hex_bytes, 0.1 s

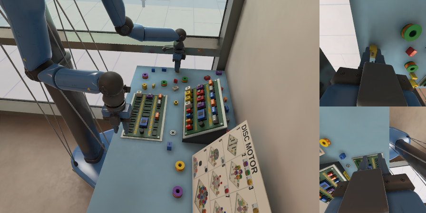R -150 593 458, 0 100 0, -99 0 11, 30. L 113 731 1066, 0 100 0, -31 0 -95, 19. Base. Camera 761, 0 72 70, 100 0 0

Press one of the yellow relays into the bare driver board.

800800800800800800AE3800800800800800800FFE800800800
